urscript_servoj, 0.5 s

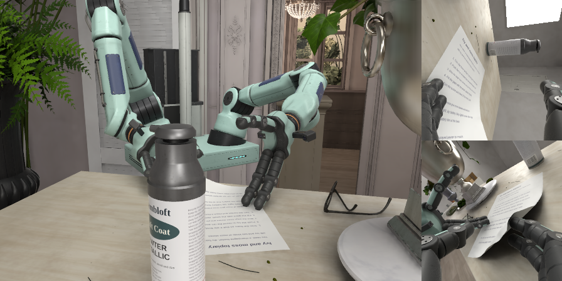R joints 10 20 -22 137 -30 -69 159, 625 -335 67, 94 25 -24, 2 -72 -69, 56, tips 0 -40 177, 15 39 178, -15 39 178. L joints 0 69 44 70 16 14 90, 781 -265 101, 38 -88 -27, 10 -25 96, 152, tips 0 92 177, 15 -91 178, -15 -91 178. Torso joints 427. Camera 1300 -670 294, -84 50 -22, 51 86 0
servoj([0.1760, 0.3481, -0.3756, 2.3834, -0.5208, -1.2033, 2.7716]) # right
rq_move(161) # right
set_thumb([0.000, -0.040, 0.177]) # right
set_index([0.015, 0.039, 0.178]) # right
set_middle([-0.015, 0.039, 0.178]) # right
servoj([0.0085, 1.2111, 0.7737, 1.2203, 0.2837, 0.2428, 1.5767]) # left
rq_move(0) # left
set_thumb([0.000, 0.092, 0.177]) # left
set_index([0.015, -0.091, 0.178]) # left
set_middle([-0.015, -0.091, 0.178]) # left
set_torso([0.427])

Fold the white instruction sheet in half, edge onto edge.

servoj([0.1767, 0.3496, -0.3754, 2.3825, -0.5208, -1.2035, 2.7716]) # right
rq_move(152) # right
set_thumb([0.000, -0.043, 0.177]) # right
set_index([0.015, 0.041, 0.178]) # right
set_middle([-0.015, 0.041, 0.178]) # right
servoj([0.0123, 1.2203, 0.7831, 1.2202, 0.2832, 0.2319, 1.5698]) # left
set_index([0.015, -0.093, 0.178]) # left
set_middle([-0.015, -0.095, 0.176]) # left
